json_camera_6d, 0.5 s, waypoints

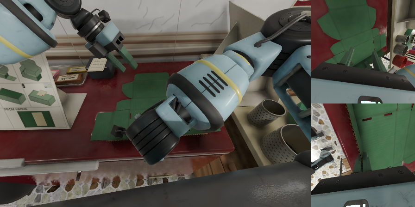R -11 119 402, -3 30 95, -7 -95 30, 3. L -96 -126 398, 53 52 67, 78 0 -63, 53. Base. Head -8 52. Camera 426, 0 -62 -79
{"right": {"position": [-0.011, 0.119, 0.402], "rotation": [-0.997, 0.062, -0.050, -0.074, -0.952, 0.297], "gripper": 0.003}, "left": {"position": [-0.096, -0.126, 0.398], "rotation": [0.325, -0.856, 0.401, 0.781, 0.003, -0.625], "gripper": 0.053}, "base": [0.000, 0.000, 0.000], "head": [-0.142, 0.909]}

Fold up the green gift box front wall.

{"right": {"position": [-0.010, 0.128, 0.409], "rotation": [-0.996, 0.067, -0.051, -0.080, -0.938, 0.337], "gripper": 0.000}, "left": {"position": [-0.095, -0.169, 0.413], "rotation": [0.067, -0.828, 0.557, 0.809, -0.282, -0.516], "gripper": 0.047}, "base": [0.000, 0.000, 0.000], "head": [-0.142, 0.908]}
